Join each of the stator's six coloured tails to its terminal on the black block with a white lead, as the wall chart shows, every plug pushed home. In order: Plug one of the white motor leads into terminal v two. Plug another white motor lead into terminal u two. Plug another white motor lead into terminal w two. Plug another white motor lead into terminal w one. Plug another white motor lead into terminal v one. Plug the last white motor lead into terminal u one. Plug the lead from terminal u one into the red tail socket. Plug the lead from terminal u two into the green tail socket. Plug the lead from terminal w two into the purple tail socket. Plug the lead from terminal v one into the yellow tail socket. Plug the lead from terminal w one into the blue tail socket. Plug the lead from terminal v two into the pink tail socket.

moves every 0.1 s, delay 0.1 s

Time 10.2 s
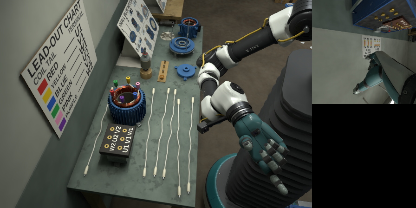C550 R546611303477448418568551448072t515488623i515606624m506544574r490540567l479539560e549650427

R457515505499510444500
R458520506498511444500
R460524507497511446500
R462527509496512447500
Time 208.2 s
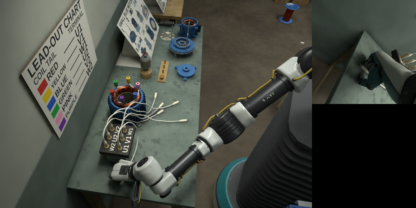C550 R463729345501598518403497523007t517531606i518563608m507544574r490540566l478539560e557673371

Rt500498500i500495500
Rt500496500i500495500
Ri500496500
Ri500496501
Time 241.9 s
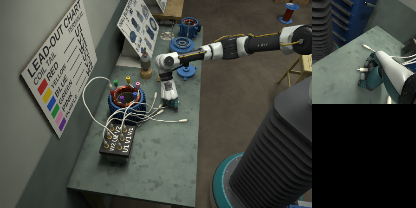C550 R519729442521598499507497400014t517527606i517568608m506544574r490540566l479539560e581668475

Ri500495500
Ri501495500
Ri501495500
Rt500502501i501495500
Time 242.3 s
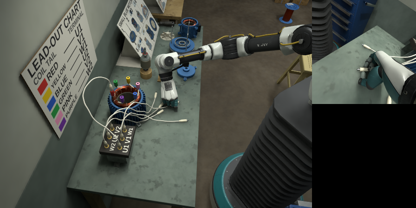C550 R519729442521598499507497400006t518531606i518562608m506544574r490540566l479539560e581668475

Rt500503501i500495500
Rt500504501i500495500
Rt500501500i500499499r500500499l500500499
R501500499t500503498i501497497m500500497r500500497l500500497
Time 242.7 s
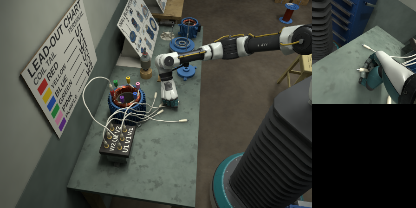C550 R519729442521598499507497400003t518533607i518557609m506544574r490540566l479539560e581668475

hold
Rt500504498i501495498m500500497r500500497l501500497
Rt500503499m500500497r500500497
Rm500500497r500500497l500500498
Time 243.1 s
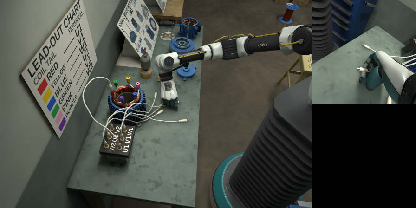C550 R519729442521598498507497400001t518534606i519557607m506544571r490540563l479539557e581668475

Rm500500497r500500497l500500498
hold
Rm500500497r500501498l500501498
hold
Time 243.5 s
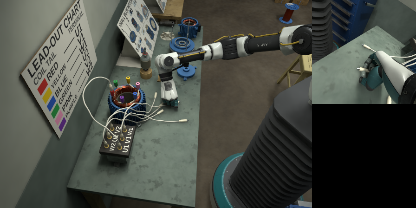C550 R519729442521598498507497400001t518534606i519557608m506544567r490540560l479539554e581668475

R502498499t500505498i501494497m500500497r500501498
R502496499m500501498r500501498l500501499
R502492499m500501498
R501489499t500503499i500497499r500501499l500501499
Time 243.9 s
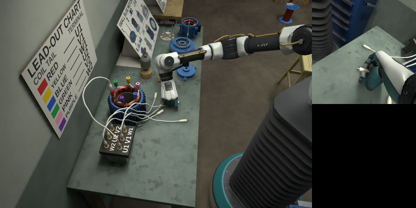C550 R519728442521598498507497400001t518534606i519556608m506545564r490541557l478541552e581667475

R501488499t500502499m500500501r500501500
R501488499m500499502r500500501l501500501
R501488499m500499503r500500502l501499502
R501488500
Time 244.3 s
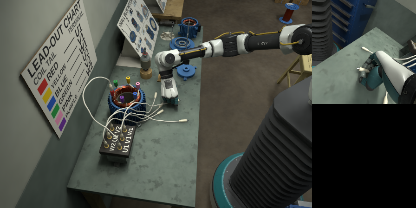C550 R519724442521598498507497400001t518534606i518557608m506544565r490542558l479541552e581665477

R501489500
R501490498
R502489495
R503486493
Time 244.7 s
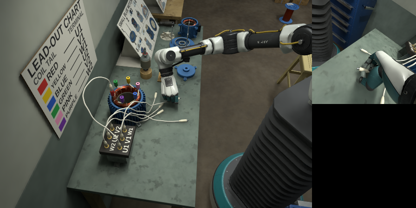C550 R519721442521598498507497400001t518534606i518557608m506544566r490542559l479541553e581663479

R504481490
R504478487
R506477483
R509479479
